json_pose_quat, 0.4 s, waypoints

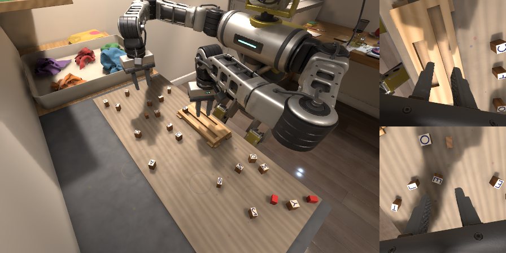R 414 -231 119, 0 0 -100, 99 -13 0, 38. L 305 16 88, 1 -1 -100, 88 -47 1, 27. Base. Camera 640 348 513, -43 -53 -73, -78 62 2
{"right": {"position": [0.414, -0.231, 0.119], "rotation": [0.003, -0.751, -0.660, 0.000], "gripper": 0.038}, "left": {"position": [0.305, 0.016, 0.088], "rotation": [0.005, 0.856, 0.516, 0.000], "gripper": 0.027}, "base": [0.000, 0.000, 0.000]}

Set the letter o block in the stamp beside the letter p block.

{"right": {"position": [0.410, -0.165, 0.091], "rotation": [0.003, -0.751, -0.661, 0.000], "gripper": 0.031}, "left": {"position": [0.299, 0.073, 0.088], "rotation": [0.001, 0.922, 0.387, 0.000], "gripper": 0.033}}
